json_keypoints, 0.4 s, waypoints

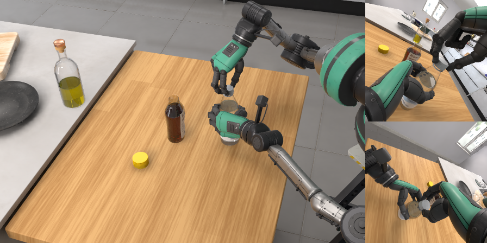R 322 -390 207, -1 0 -100, 99 15 -1, 21, tips 8 28 123, 25 61 125, 7 66 126, -10 43 56, -22 42 51. L 313 -399 123, -51 -79 -34, -84 54 0, 47, tips 16 -16 124, 21 -78 125, 4 -80 125, -12 -81 121, -28 -78 109. Camera 879 514 1028, -31 -68 -66, -89 45 -5
{"right": {"points": [322.9, -389.6, 327.3, 302.0, -392.7, 207.4, 342.5, -386.5, 207.2], "thumb": [7.7, 27.7, 123.5], "index": [24.9, 61.1, 124.6], "middle": [6.7, 66.3, 125.6], "ring": [-10.0, 43.2, 55.6], "little": [-21.9, 42.0, 50.9]}, "left": {"points": [374.4, -303.5, 163.5, 285.0, -380.3, 123.0, 341.8, -416.7, 122.7], "thumb": [15.8, -16.5, 124.0], "index": [20.6, -78.2, 125.4], "middle": [4.0, -79.7, 125.4], "ring": [-12.4, -80.9, 121.3], "little": [-27.6, -77.5, 109.3]}}

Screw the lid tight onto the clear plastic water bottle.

{"right": {"points": [322.5, -390.1, 327.9, 309.1, -390.3, 207.9, 335.4, -390.7, 207.9], "thumb": [26.7, 66.7, 104.5], "index": [21.1, 45.0, 117.8], "middle": [5.2, 44.1, 114.6], "ring": [-10.2, 43.5, 55.4], "little": [-21.6, 41.9, 50.8]}, "left": {"points": [375.0, -302.0, 164.0, 292.2, -383.2, 123.5, 336.1, -411.2, 123.4], "thumb": [16.9, -54.1, 113.0], "index": [19.4, -58.0, 121.0], "middle": [4.1, -67.7, 122.2], "ring": [-11.9, -74.9, 121.2], "little": [-27.4, -75.9, 108.8]}}
